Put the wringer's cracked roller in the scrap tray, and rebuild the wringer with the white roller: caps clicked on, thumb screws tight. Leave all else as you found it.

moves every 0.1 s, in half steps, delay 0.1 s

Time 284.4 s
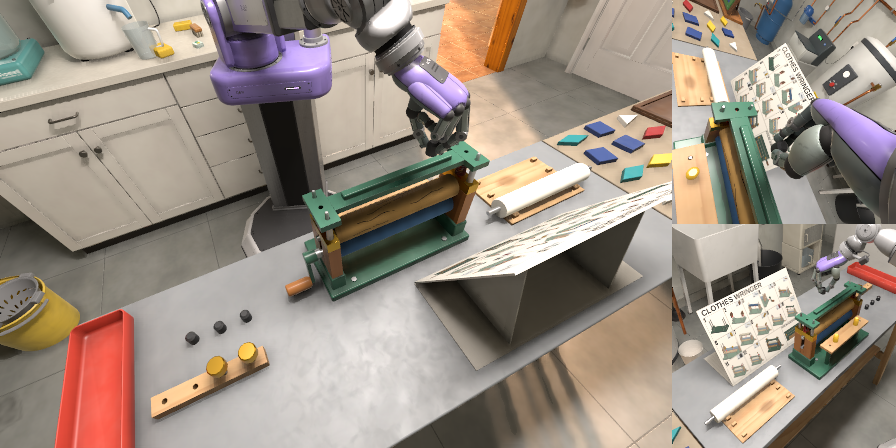C550 R531573352501600500590499457010t516535621i524559622m506562622r492529564l483531557e491528382

R394500463501512502500
R396500463501510502500
R394500463499510503500
R393500462499510503500
R395496461500510500500
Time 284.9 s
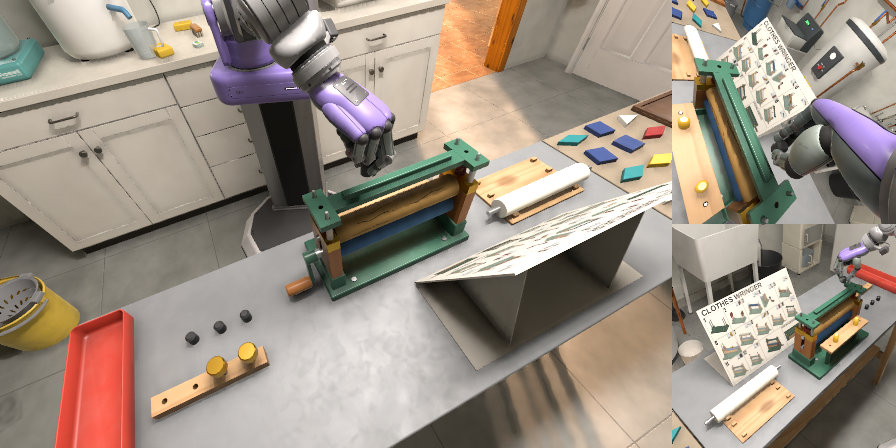C550 R504573342500600500586500449010t515535621i524559622m506562622r492529564l483531557e470528376

R401494461500512500500
R400494461501512502500
R400498463499510503500
R397504460499510503500
R400516461500512500500
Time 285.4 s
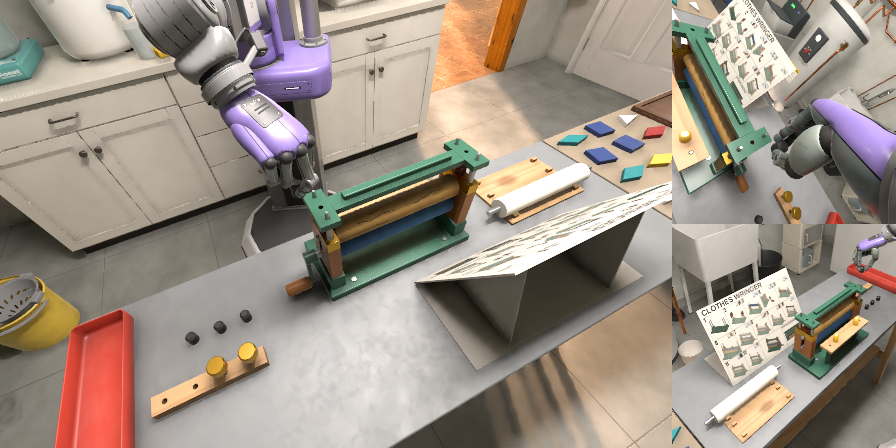C550 R475573330500600500580500440010t515535621i524559622m506562622r492529564l483531557e446528368

R413544463500514500500
R431574466499516503500
R455596477499516503500
R473602485498514501500
R484606487500514500500
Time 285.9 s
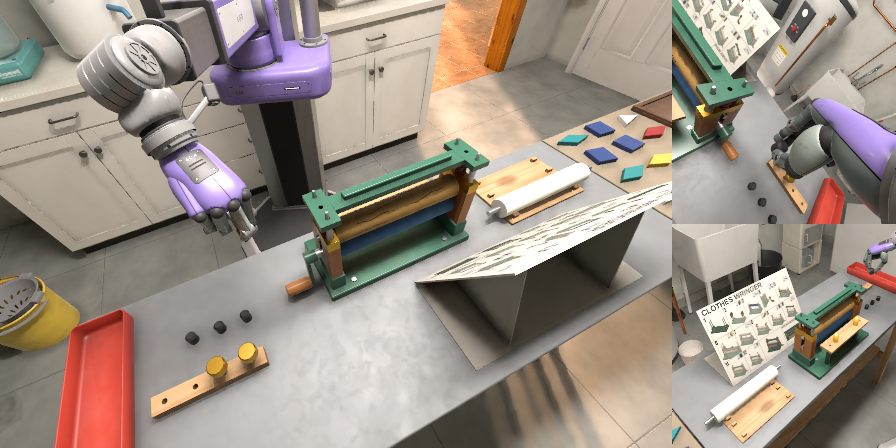C550 R458587322500600500573500431010t515535621i524559622m506562622r492529564l483531557e435539363

R489606487500514500500
R492600490498512501500
R494588496498510501500
R496580501
R497578503
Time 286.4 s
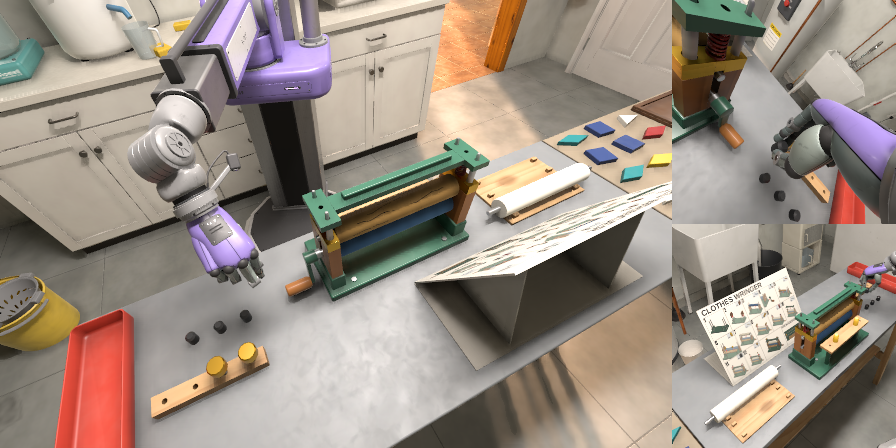C550 R455613319500600500565500424010t515535621i524559622m506562622r492529564l483531557e434561363

R496576501
R498574501
R499568503
R499556503
R499538503
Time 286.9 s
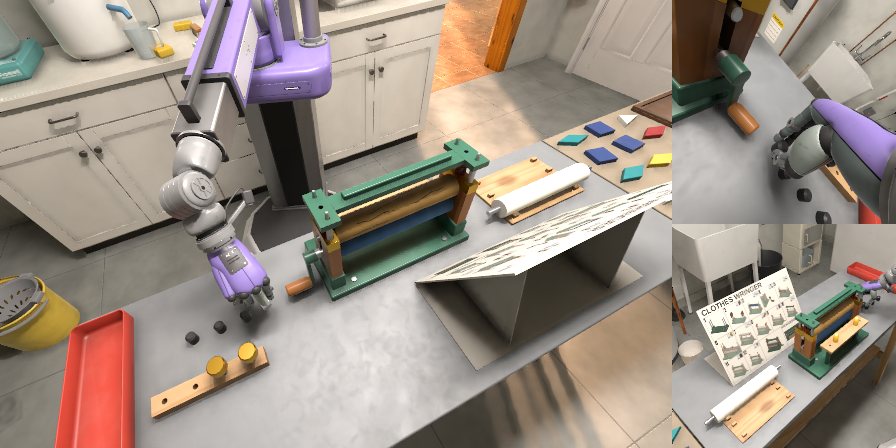C550 R455633319500600500564500423010t515535621i524559622m506562622r492529564l483531557e434578363

R499524503
R498514501
R497510499
R498508501
R498508501
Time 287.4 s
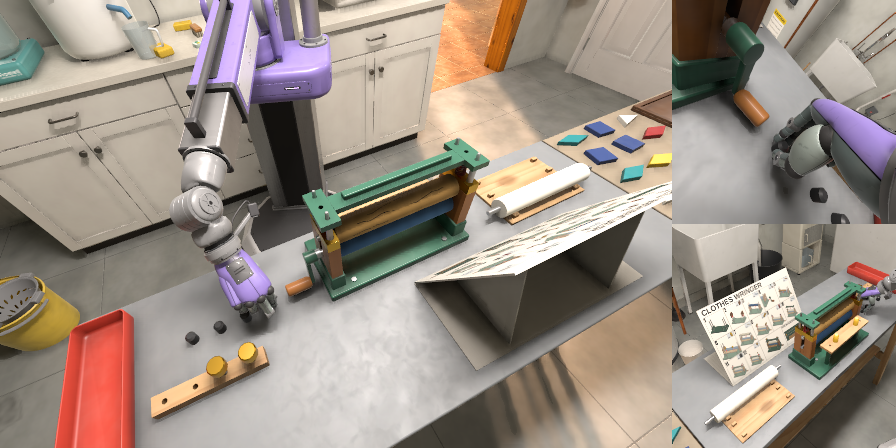C550 R455640319500600500564500423010t515535621i524559622m506562622r492529564l483531557e434584362

hold
hold
hold
Rt501509497i499497499m500495498r500500499
Rt500499500i500501500m500499500r500500499l499500500
Rm500501500r499500500l499500500
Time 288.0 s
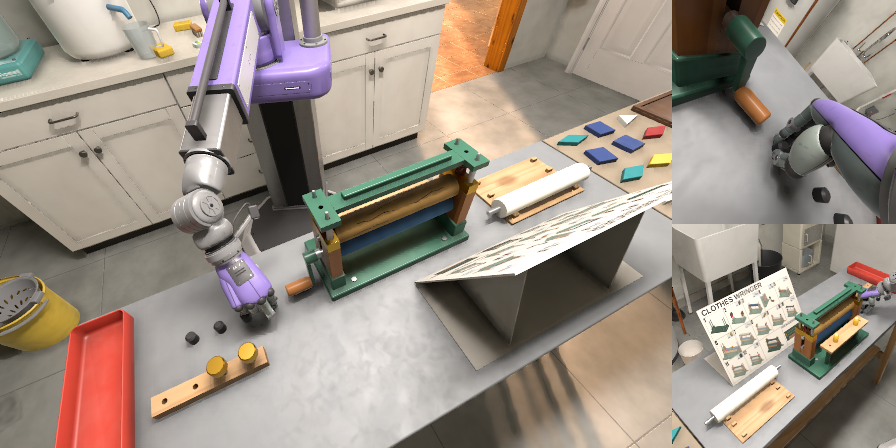C550 R454641319500600500564500423010t515535621i524559622m506563622r492529564l483531557e434585362

Rr499500500l501500500
Rt500500499i500501501m500501500r501500500l501500500
Rt500499500m500501500r501500500
Rt500495500i500505501m500505500r500500501l500500501
Rt500491501i499511501m500509500r499501505l500500506
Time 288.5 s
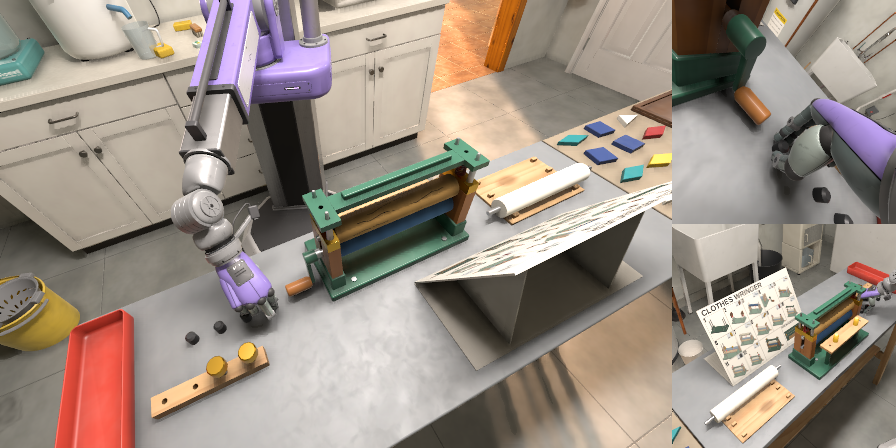C550 R454641319500600500564500423016t515532621i524561623m506565623r493529565l483531556e434585362

Rt500489500i499513500m500511500r499501506l500500505
Rt500492500r500500504l500501509
Rm500503500r500501503l500500504
Rm500499500r500501503l500500506
Rr499501503
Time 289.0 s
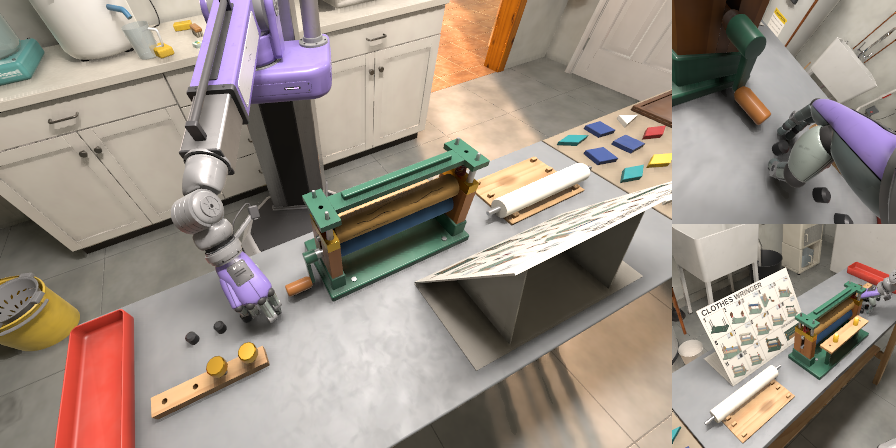C550 R454641319500600500564500423039t515521622i523575623m506576623r492530572l482531565e434585362

Rr499501503l500500504
Rr500501503l500501502
Rl500501502
hold
Rl500501502
hold
R501492502t500496500i500504500m500504500
R501482502t500492500i500507500m500507500
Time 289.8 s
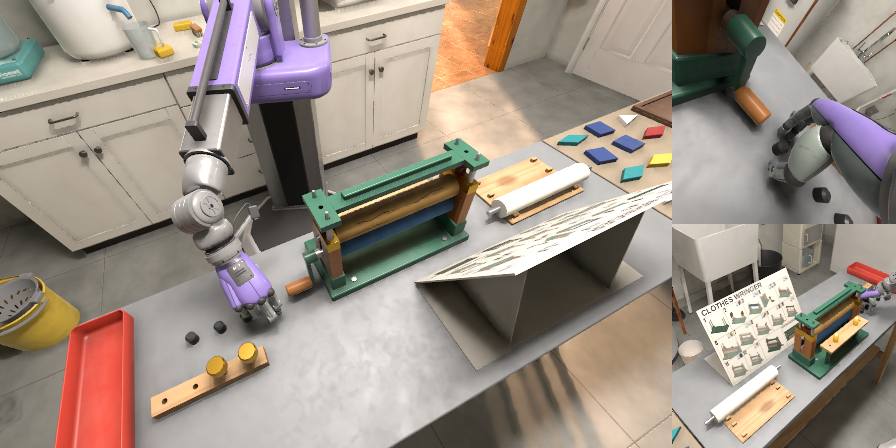C550 R455641319500600500564500423041t515520622i523576623m506576623r492532578l482532570e434584362

R498466501i500507500m500507500
R498448501
R498434501
R499430503
R501426502
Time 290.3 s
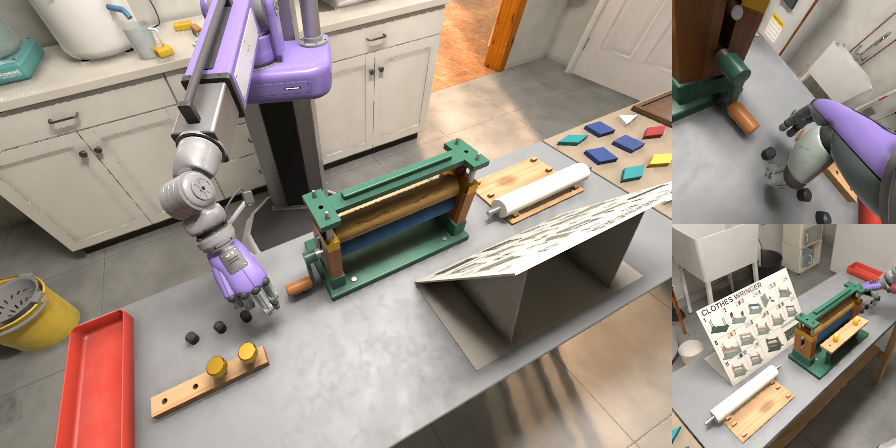C550 R455630319500600500564500423055t515513622i523583623m506583623r492532578l482532570e434576363

R504420505500502500500
R507410506
R508396510500504500500
R507388512500506500500
R508380514500506500500
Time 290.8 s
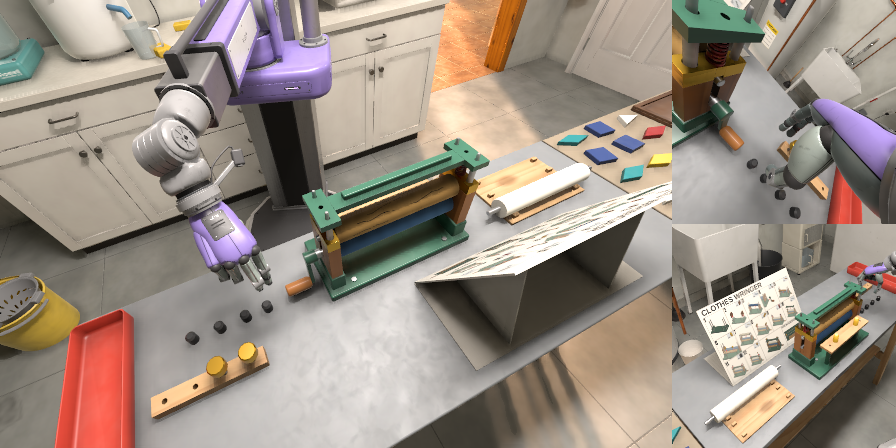C550 R456604321500600500562500421055t515513622i523583623m506583623r492532578l482532570e436553365

R509378514500506500500
R513380512502506499500
R527394520502506499500
R550412530500508500500
R574440542500508500500
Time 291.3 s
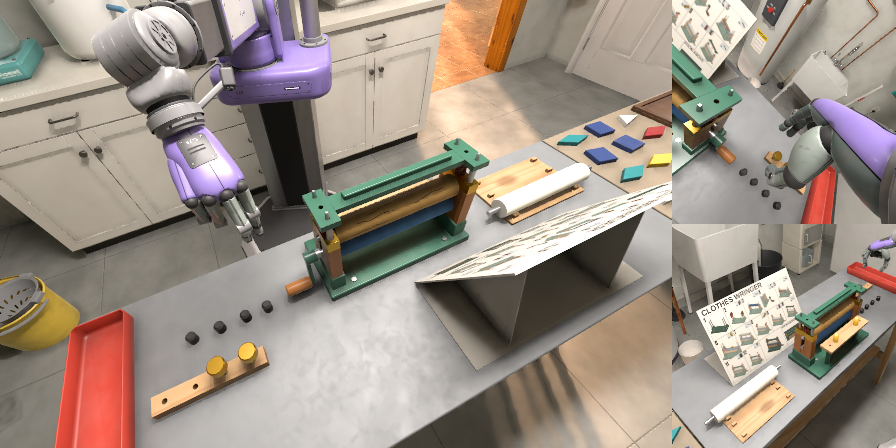C550 R461578324499600500558500418055t515513622i523583623m506583623r492532578l482532570e439534369

R591472549500508500500
R601492551500508500500
R601502551499508498500
R600504549501508497500
R600502549501508497500
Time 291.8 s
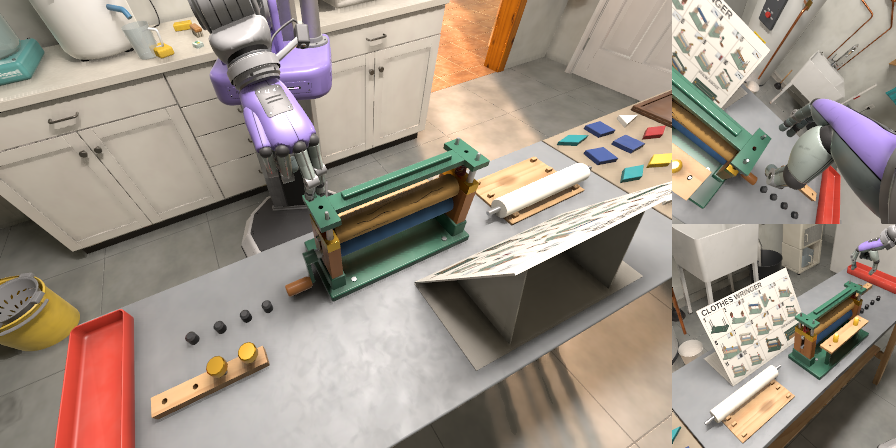C550 R485573337499600500551500414055t515513622i523583623m506583623r492532578l482532570e459528381

R604500548500508500500
R604498548500508500500
R599500546499508498500
R592504544499508498500
R569516536
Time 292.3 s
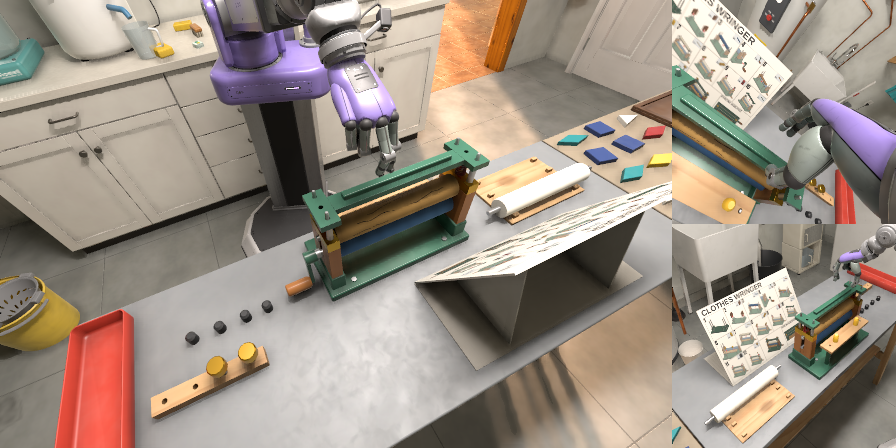C550 R514573350499600500544500410055t515513622i523583623m506583623r492532578l482532570e486529394

R542534525502504499500
R518548513
R506552504
R502544499
R500528500
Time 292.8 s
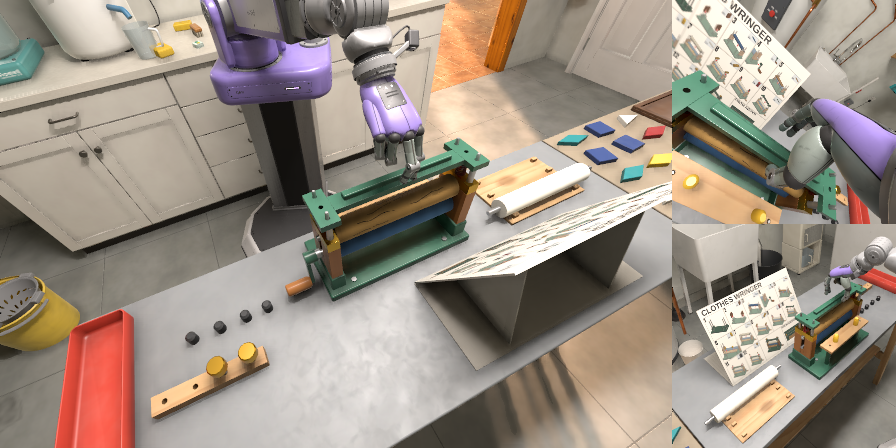C550 R520584353499600500542501409055t515513622i523583623m506583623r492532578l482532570e492536397

R498516501
R498510501
R500510500
R501510502
R501508502
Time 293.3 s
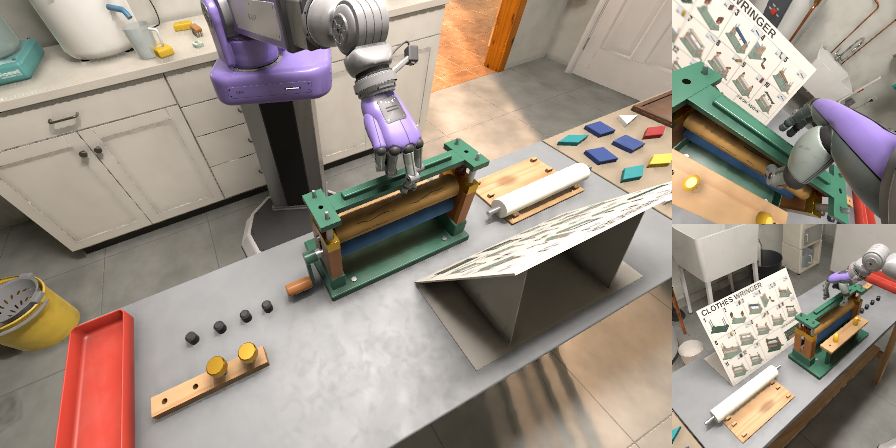C550 R521588353499600500542501409055t515513622i523583623m506583623r492532578l482532570e492540397

hold
R498500501
hold
hold
R498498501499498498500t500502500i500495500m500497500
Rt500503500i500494500m500495500
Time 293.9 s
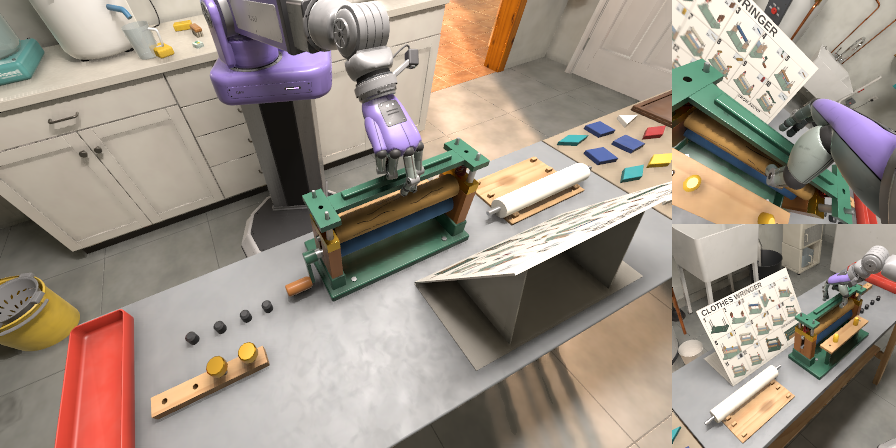C550 R521589353499600500542501409055t515513622i523582623m506583623r492532578l482532570e492541397

R498500501499500498500t500503500i500494500m500495500
Rt500503500i500495500m500495500
Ri500495500m500495500
Rt500502500i500496500m500495500
Rt500503500i500496500m500495500
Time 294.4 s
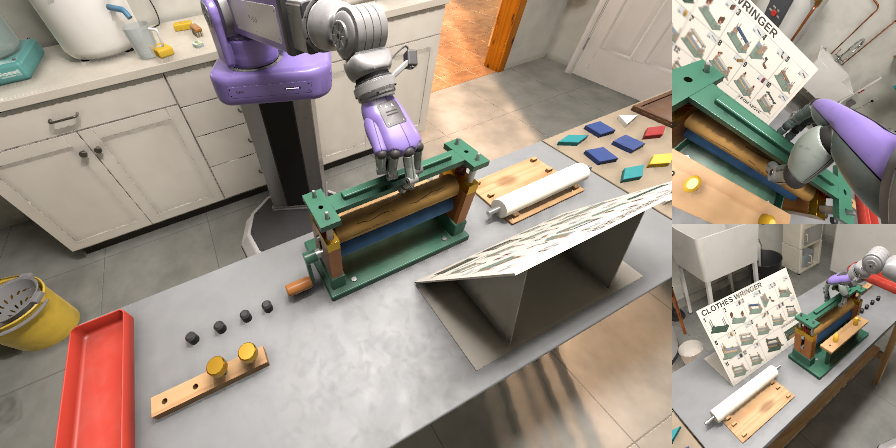C550 R521589353500600500543500410042t515517622i523573623m506574623r492532578l482532570e492542397

Rt500503500i500501500m500495500
Rt500504500m501500500
R497498503t500504500
Rt500504500
Rt500504500
